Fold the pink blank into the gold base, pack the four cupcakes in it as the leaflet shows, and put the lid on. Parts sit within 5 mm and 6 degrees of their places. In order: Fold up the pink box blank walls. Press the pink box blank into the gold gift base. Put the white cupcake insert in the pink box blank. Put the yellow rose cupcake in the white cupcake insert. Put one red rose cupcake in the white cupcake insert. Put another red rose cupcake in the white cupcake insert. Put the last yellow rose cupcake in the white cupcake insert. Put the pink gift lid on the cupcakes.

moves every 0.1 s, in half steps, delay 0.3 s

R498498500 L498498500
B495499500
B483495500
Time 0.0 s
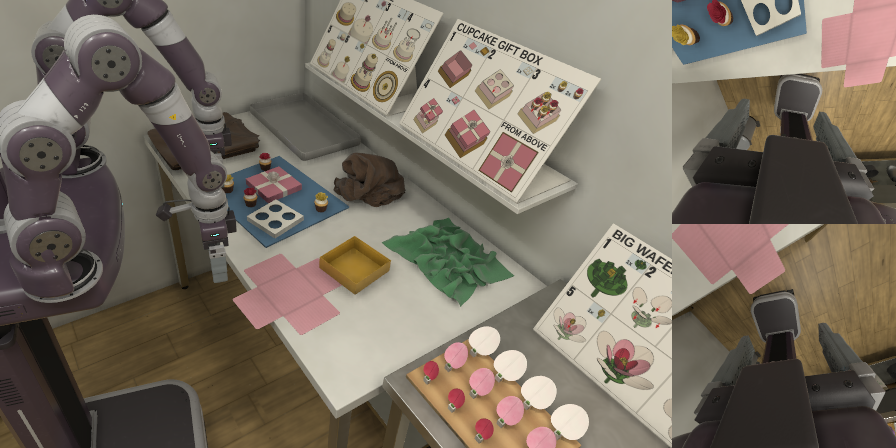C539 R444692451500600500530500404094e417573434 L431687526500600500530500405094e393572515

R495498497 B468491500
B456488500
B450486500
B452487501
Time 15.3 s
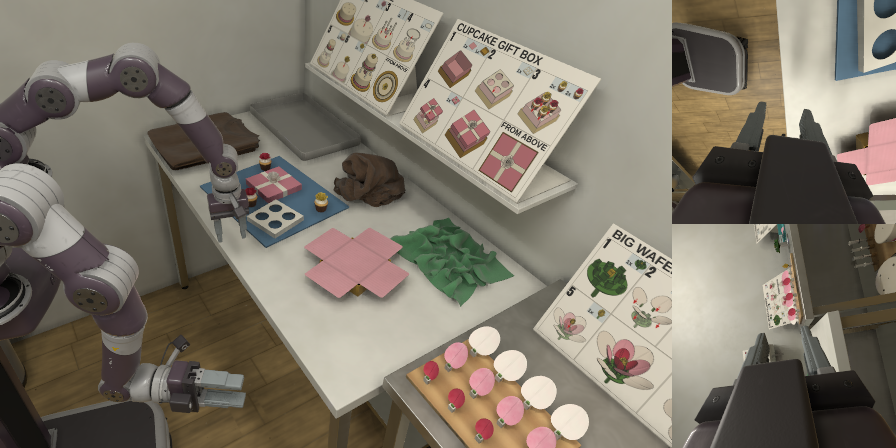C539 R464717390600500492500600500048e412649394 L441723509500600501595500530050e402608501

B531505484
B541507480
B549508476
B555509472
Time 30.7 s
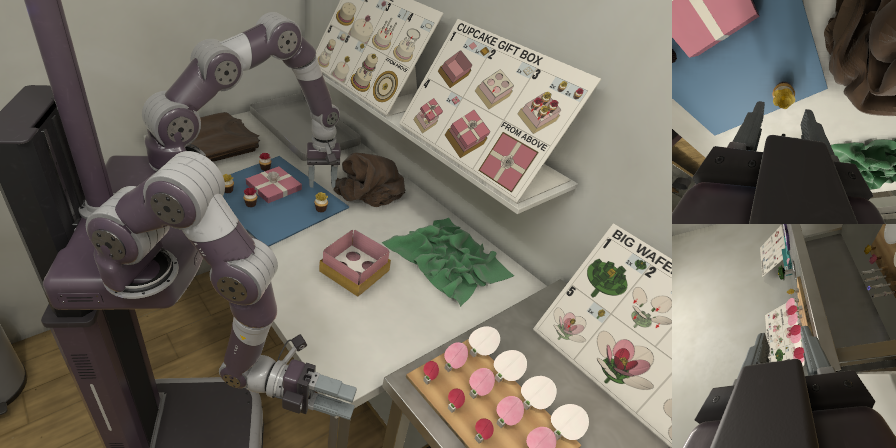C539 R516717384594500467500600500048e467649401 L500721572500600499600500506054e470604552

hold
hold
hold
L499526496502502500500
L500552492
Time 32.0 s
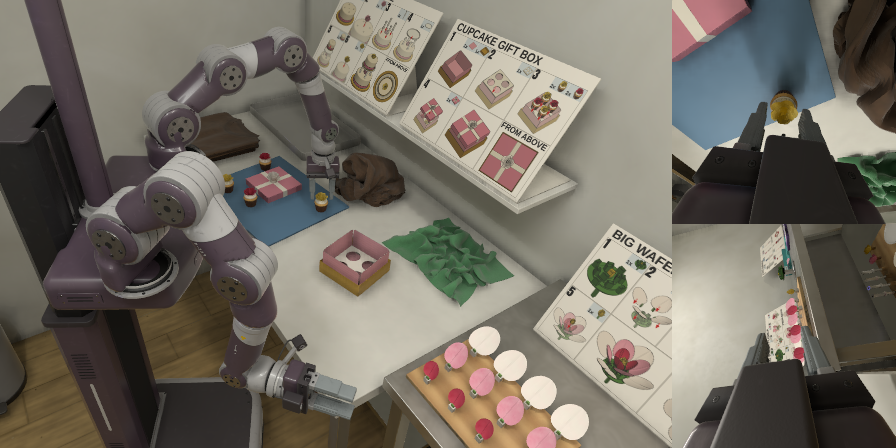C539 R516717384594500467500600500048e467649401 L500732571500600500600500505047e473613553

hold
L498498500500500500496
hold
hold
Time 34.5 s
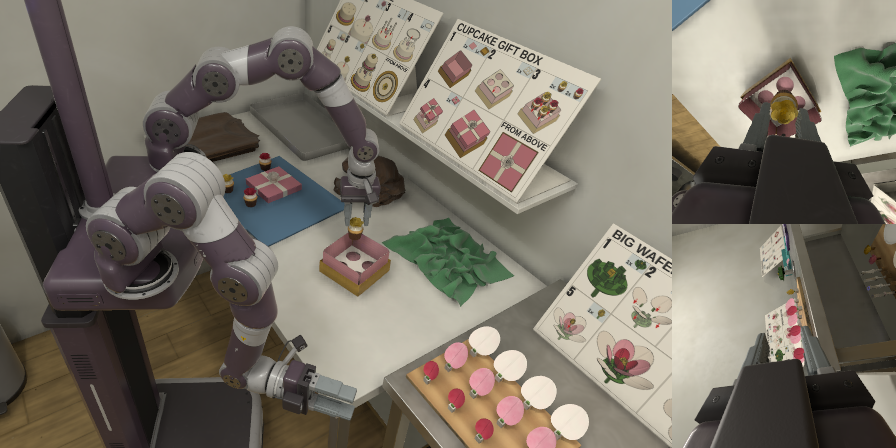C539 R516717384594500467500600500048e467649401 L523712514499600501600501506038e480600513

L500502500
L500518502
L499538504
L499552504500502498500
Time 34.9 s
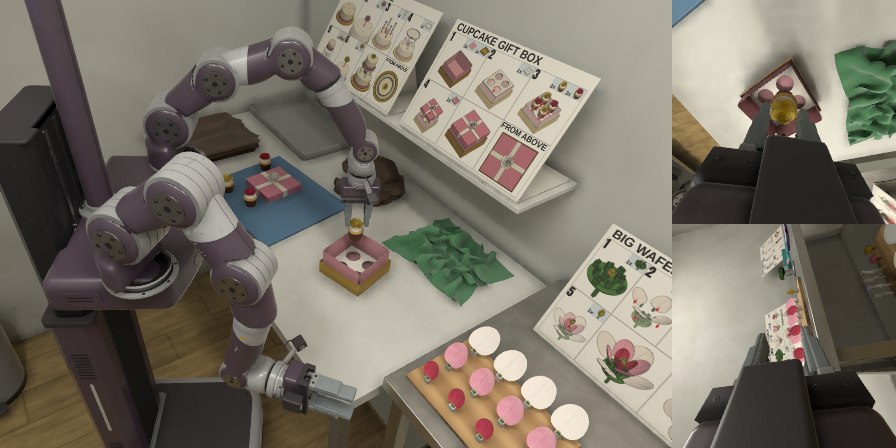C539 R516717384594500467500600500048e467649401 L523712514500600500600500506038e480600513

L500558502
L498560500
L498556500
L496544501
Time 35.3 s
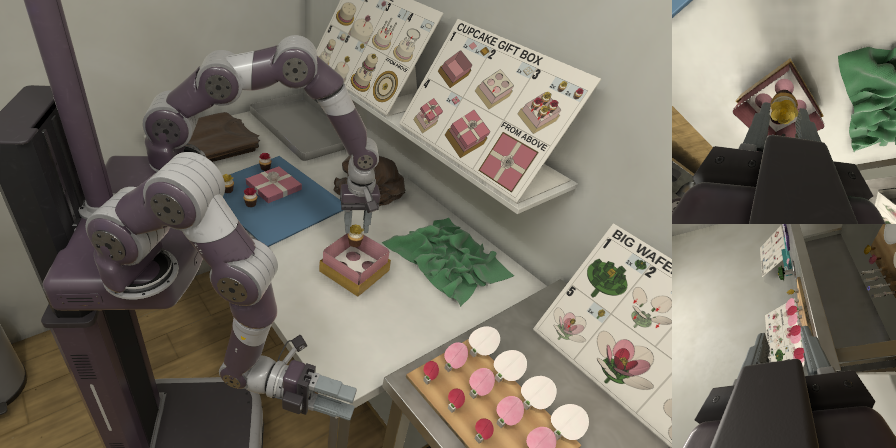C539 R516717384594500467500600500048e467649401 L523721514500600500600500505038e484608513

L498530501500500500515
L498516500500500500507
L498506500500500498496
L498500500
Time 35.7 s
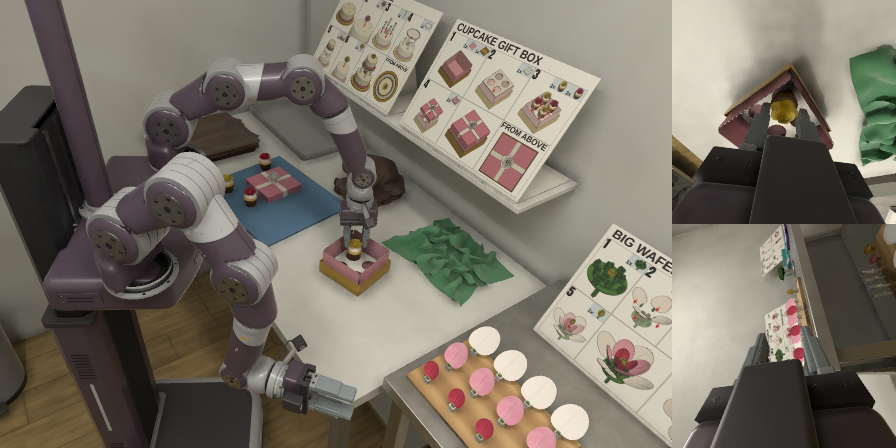C539 R516717384594500467500600500048e467649401 L523732514500600501600500505041e487616513

L500498500500500500496
hold
L498498501
hold
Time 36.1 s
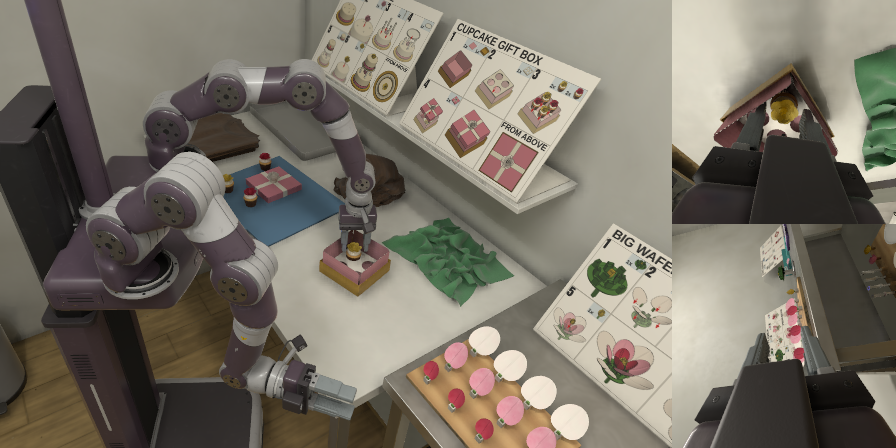C539 R516717384594500467500600500048e467649401 L523734514500600501600500505049e487617513

hold
hold
L498466500
L495434503
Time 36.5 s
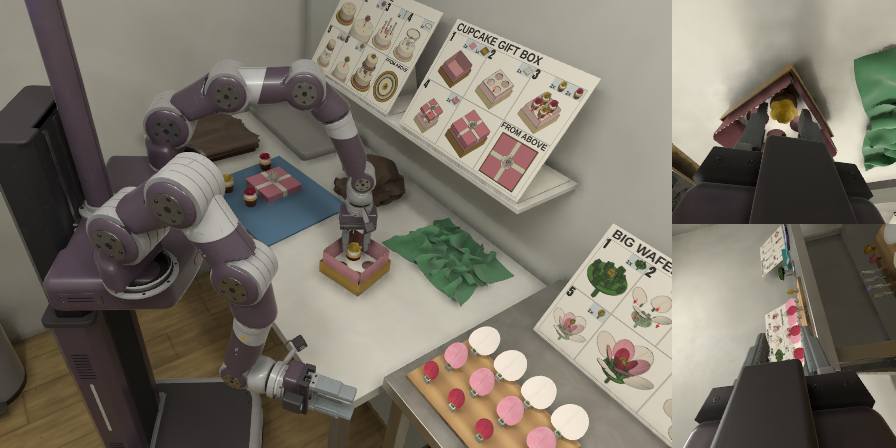C539 R516717384594500467500600500048e467649401 L523734514500600501600500505045e487617513

L477422517
L453432534
L432458552
L417488565500500502509
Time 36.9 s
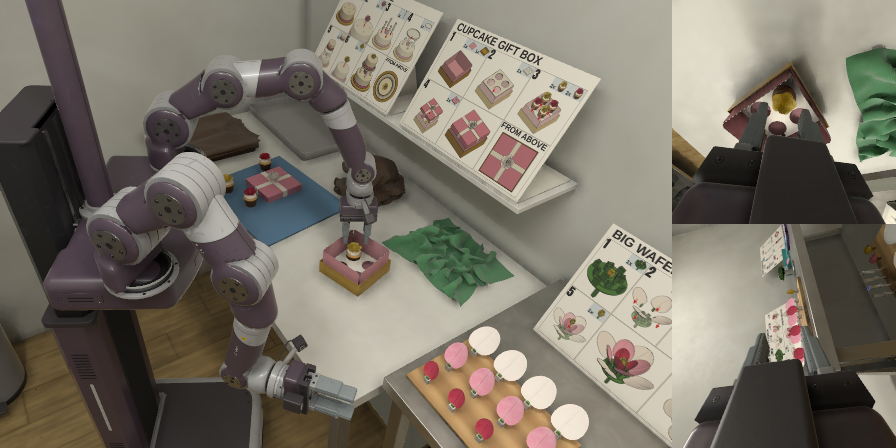C539 R517717384594500467500600500048e467649401 L522723515500600501600500505045e483607514

L410502569
L410502569
L408500567
L408500567
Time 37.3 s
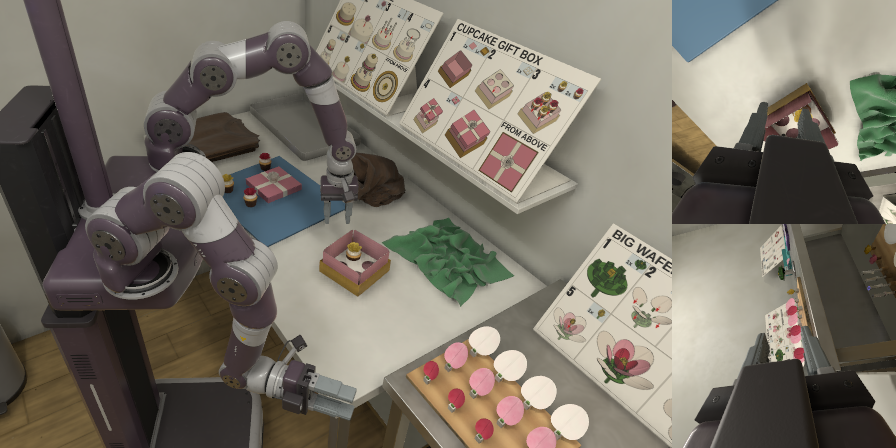C539 R516717384594500467500600500048e467649401 L506719528500600500600500505054e476598523

L410502567
L410502567
L408502567
L406500568500498500500
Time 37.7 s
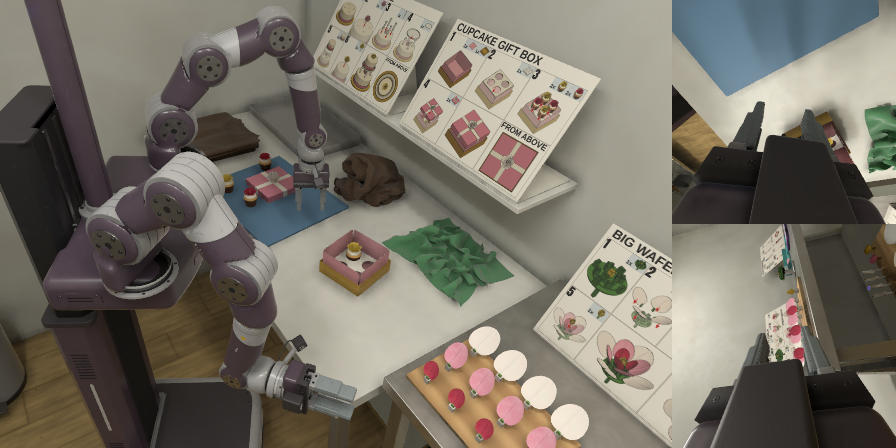C539 R516717384594500467500600500048e467649401 L488719542500600500600500505054e469595535

L405500570
L409502571
L409504571
L410504569
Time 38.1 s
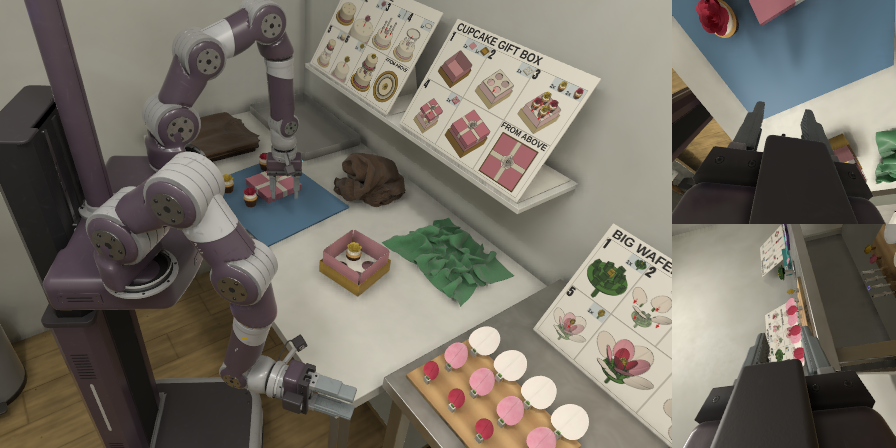C539 R516717384594500467500600500048e467649401 L469719556500600500600500506054e459593549

L418502561
L430498551
L459496534
Le475502486
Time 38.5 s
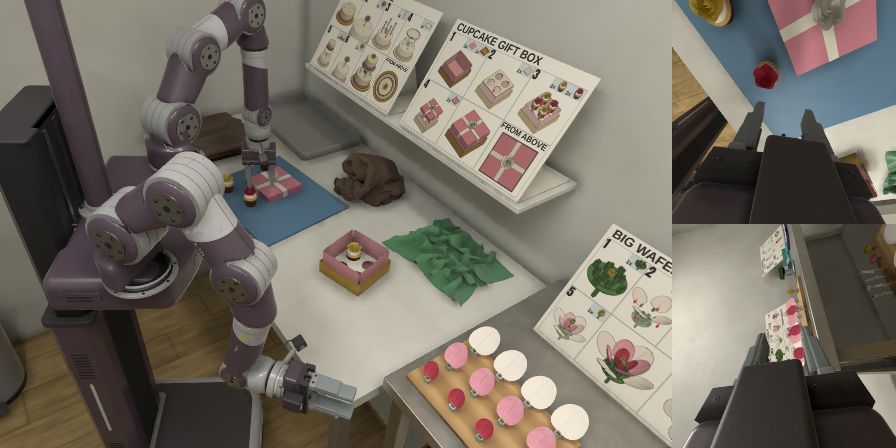C539 R516717384594500467500600500048e467649401 L452721569500600500600500506054e449594560

L501494506e485500476
Le487502476
hold
hold
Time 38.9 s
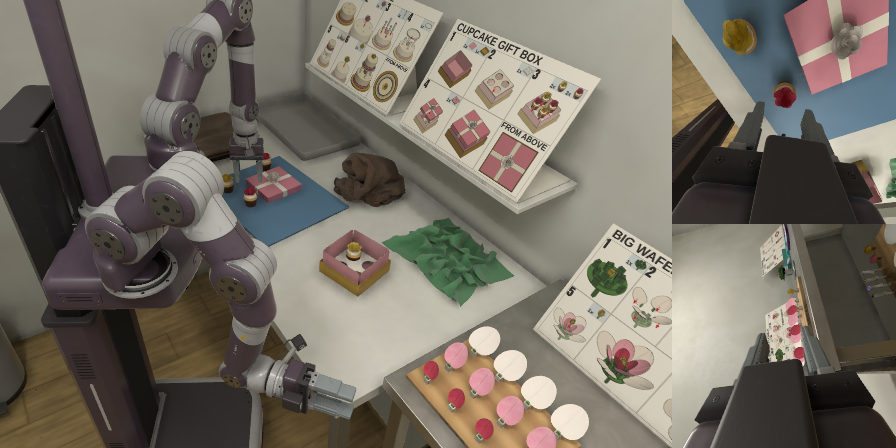C539 R516717384594500467500600500048e467649401 L445721574500600500600500506054e441594567

L498526501
L498554501500502500500
L498556501500502500500
L496540501500500500496
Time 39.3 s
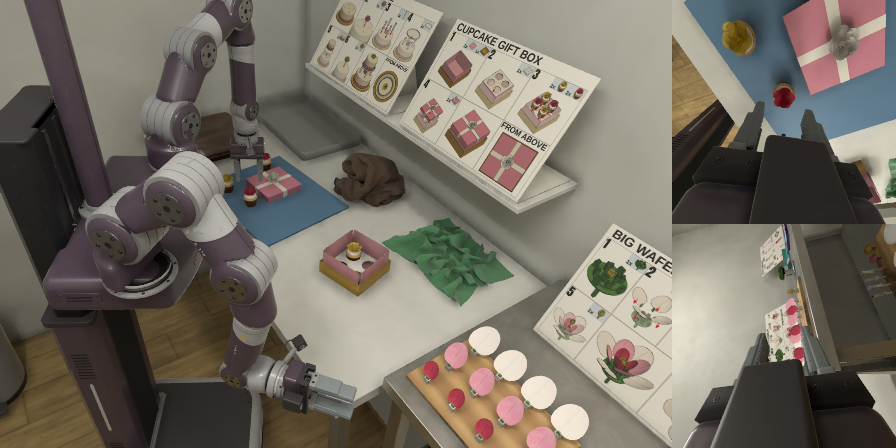C539 R516717384594500467500600500048e467649401 L445723574500600500600500506054e442596568

L496520501
L496506499
L498498500500500500496
hold
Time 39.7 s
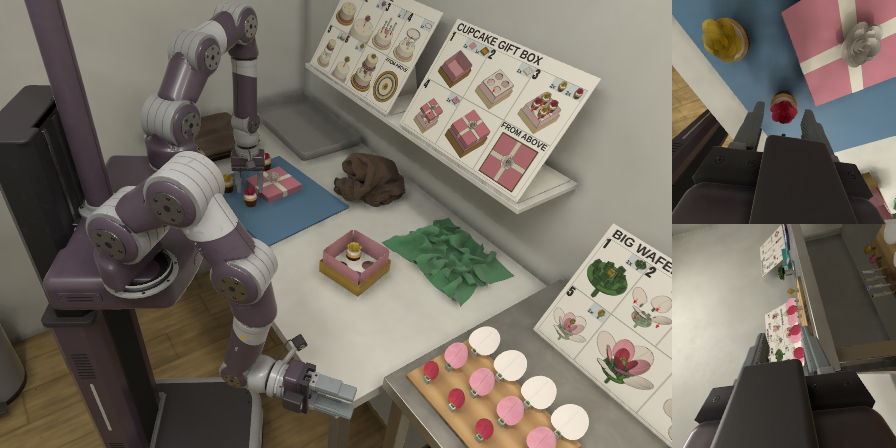C539 R516717384594500467500600500048e467649401 L445732575500600499600500505050e443605572

L499498498500500500496
hold
L499498498500500500496
hold
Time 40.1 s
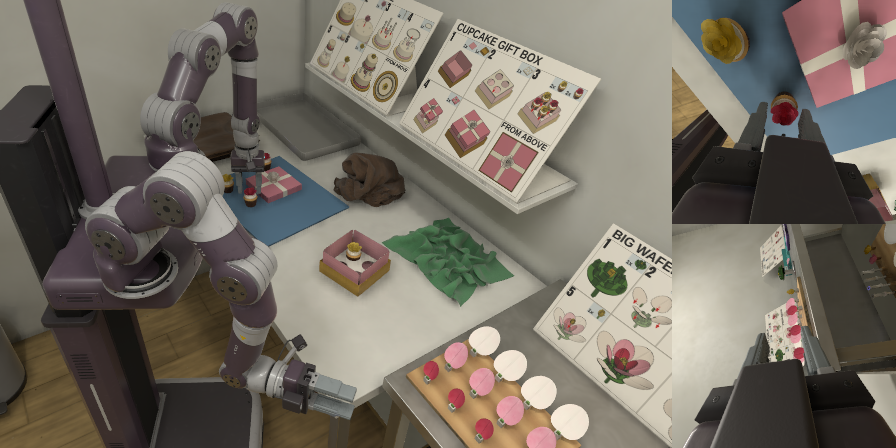C539 R516717384594500467500600500048e467649401 L445732575500600499600500505042e443605572

L498498500502500500496
Le502500509
hold
hold
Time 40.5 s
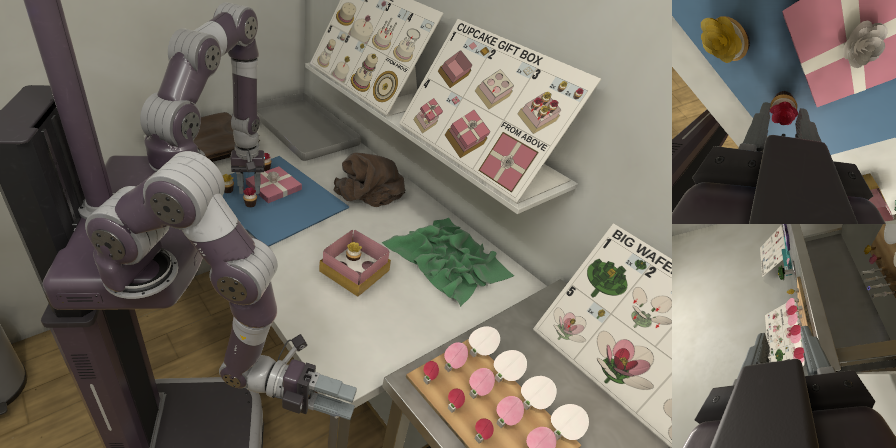C539 R516717384594500467500600500048e467649401 L445732575500600500600500505038e443605572

L500466500
L500430498
L501408496
L509406490
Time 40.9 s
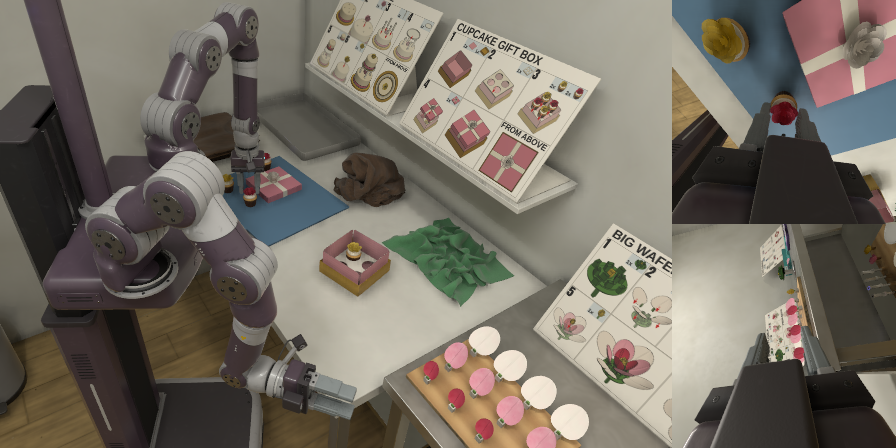C539 R516717384594500467500600500048e467649401 L445730575500600500600500505038e443603571

L536430469498500500500
L565462450
L582488439
L587498436
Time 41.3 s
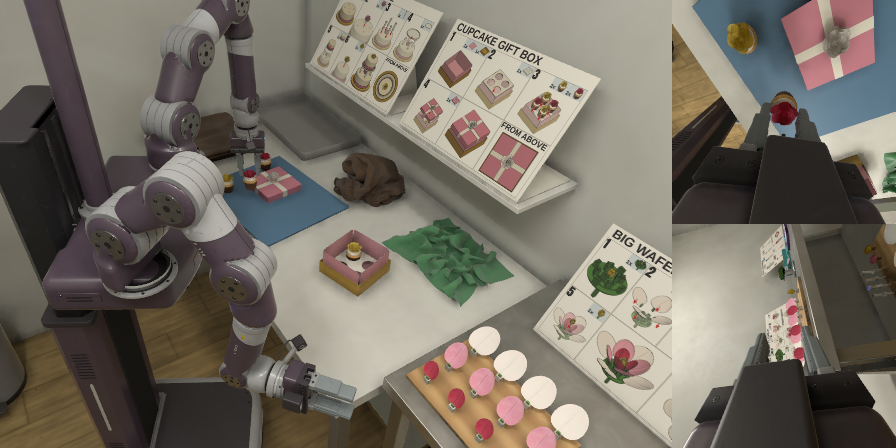C539 R516717384594500467500600500048e467649401 L448712572500600500600500505038e441587560

L588500432
L586498430
L584496431
L584498433
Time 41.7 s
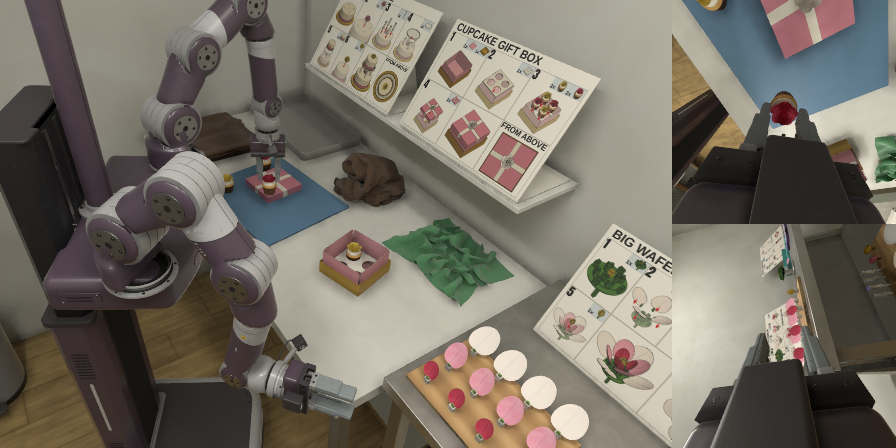C539 R517717384594500467500600500048e467649401 L464711561499600500600501505038e451586552

L584500433
L585500434
L586500432
L584502431
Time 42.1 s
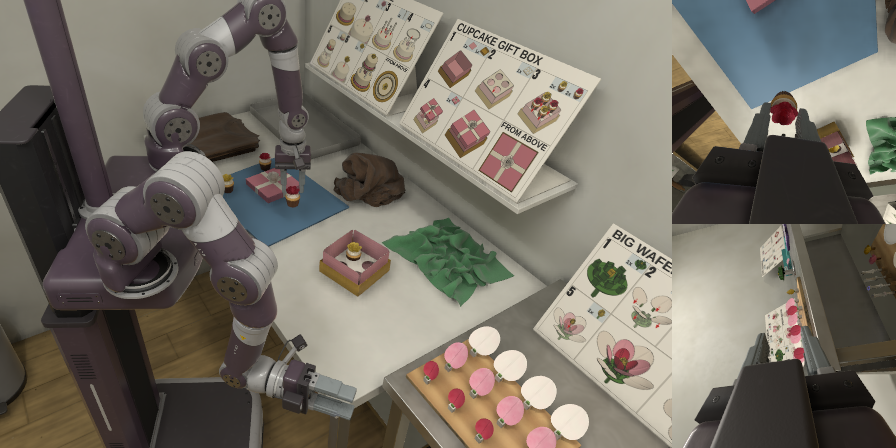C539 R516717384594500467500600500048e467649401 L484712545499600500600501505038e465588536

L584500430
L584498430
L586498430
L586500432
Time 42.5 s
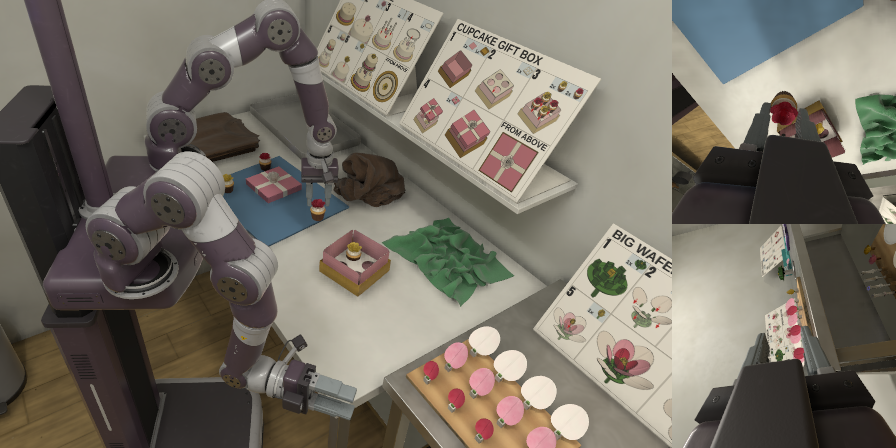C539 R516717384594500467500600500048e467649401 L502712531499600500600501505038e473591525

L586500432
L585500434
L579500436
L568498446
